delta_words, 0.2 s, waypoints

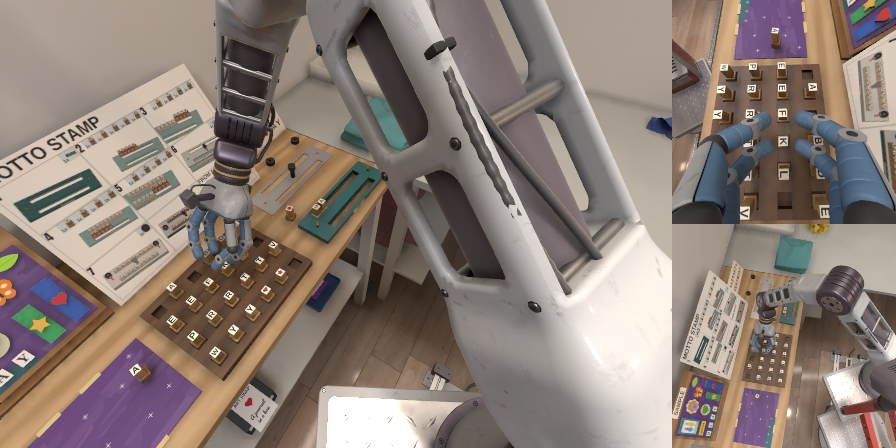R -224 504 321, -30 82 -49, -85 0 52, 26, tips 18 -21 147, 18 21 147, -18 21 147, -18 -21 147. Base. Head 2 52. Camera 578, 0 79 61, 100 0 0

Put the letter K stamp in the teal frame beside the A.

R down 16 near 4 tipaway 0 close 1t500500500i500500500m500500500r500501500 B500500500 E501500
